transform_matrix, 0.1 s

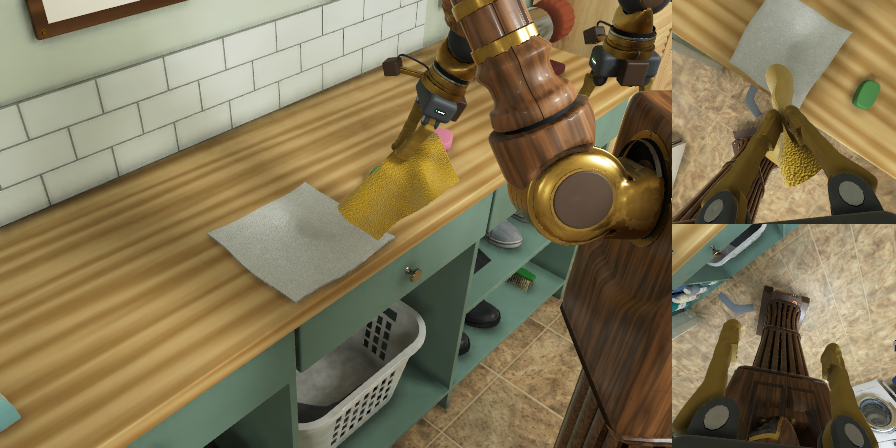R 359 64 1146, 0 0 -100, 0 -100 0, 100. L 365 379 1094, 4 42 -91, 100 3 5, 4. Camera -526 487 1626, 79 0 -61, 1 -100 1
right matrix: 1.000 0.001 -0.003 0.359 0.001 -1.000 -0.003 0.064 -0.003 0.003 -1.000 1.146; gripper: 0.100
left matrix: -0.051 0.998 0.035 0.365 0.908 0.031 0.418 0.379 0.416 0.053 -0.908 1.094; gripper: 0.004

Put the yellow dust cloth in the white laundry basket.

right matrix: 1.000 0.001 -0.001 0.359 0.001 -1.000 -0.002 0.065 -0.001 0.002 -1.000 1.146
left matrix: -0.147 0.988 -0.056 0.326 0.908 0.157 0.388 0.351 0.392 0.006 -0.920 1.075; gripper: 0.000
